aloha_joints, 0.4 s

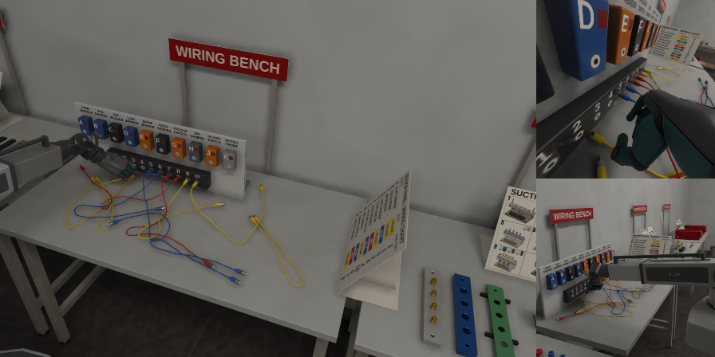R joints -10 82 160 -38 -54 100, 813 52 67, 41 18 -90, 42 -91 1, 10, tips 18 28 104, 18 68 105, 6 36 87, -8 31 78, -18 32 70. Torso joints 680. Base. Camera -1 -1159 1047, 68 44 -58, 57 -82 6
[-0.176, 1.428, 0.160, -0.667, -0.937, 1.741, 0.10, 0.018, 0.028, 0.104, 0.018, 0.068, 0.105, 0.006, 0.036, 0.087, -0.008, 0.031, 0.078, -0.018, 0.032, 0.070, 0.680, 0.000, 0.000, 0.000]

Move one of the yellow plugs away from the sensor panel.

[-0.179, 1.416, 0.164, -0.653, -0.921, 1.724, 0.10, 0.017, 0.027, 0.105, 0.018, 0.068, 0.105, 0.006, 0.036, 0.087, -0.008, 0.031, 0.078, -0.018, 0.033, 0.070, 0.680, 0.000, 0.000, 0.000]
